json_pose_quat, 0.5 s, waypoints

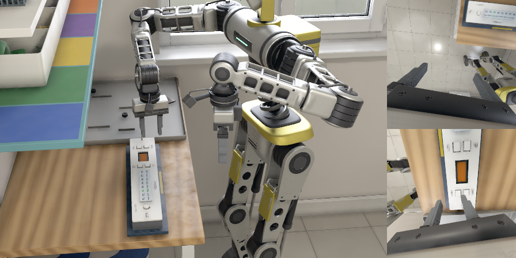R 388 -96 105, 0 0 -100, 99 -13 0, 44. L 358 380 319, 0 0 -100, -42 -91 0, 110. Base. Camera 894 1469 1075, -33 -80 -51, -92 39 -1
{"right": {"position": [0.388, -0.096, 0.105], "rotation": [0.000, -0.752, -0.659, -0.003], "gripper": 0.044}, "left": {"position": [0.358, 0.380, 0.319], "rotation": [0.001, 0.976, -0.217, -0.001], "gripper": 0.110}, "base": [0.000, 0.000, 0.000]}

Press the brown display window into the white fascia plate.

{"right": {"position": [0.321, -0.227, 0.098], "rotation": [0.001, -0.710, -0.704, -0.001], "gripper": 0.048}, "base": [0.000, 0.000, 0.001]}
